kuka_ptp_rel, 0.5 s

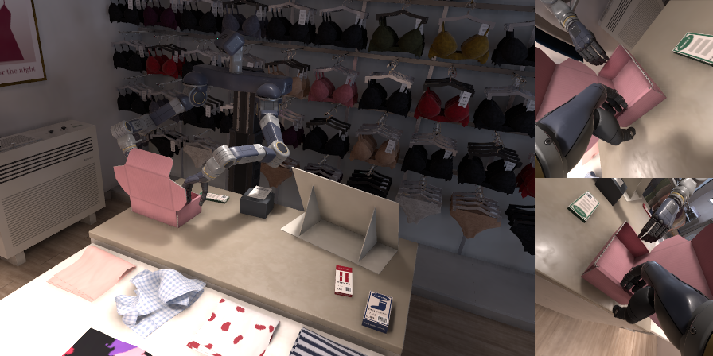R joints 31 64 -61 62 84 -76 -72, 604 -127 95, 21 0 -98, 4 100 1, 41, tips 15 18 124, 20 75 125, 4 75 125, -12 75 122, -28 77 109. L joints 31 67 -60 54 88 -80 -82, 613 159 95, 21 -1 -98, 4 100 -1, 42, tips 15 -18 125, 21 -75 125, 4 -75 125, -13 -75 122, -27 -78 109. Torso joints 611. Base. Camera 1716 939 820, -84 -36 -41, -42 90 7

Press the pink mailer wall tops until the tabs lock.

R: PTP_REL {A1 -0.61, A2 -0.27, A3 0.11, A4 -1.64, A5 0.01, A6 0.39, A7 -1.19}
R: GRIP(41.9)
L: PTP_REL {A1 -0.66, A2 -0.31, A3 0.10, A4 -1.71, A5 -0.09, A6 0.40, A7 -1.24}
L: GRIP(41.6)
SET_torso({t1 -0.8})
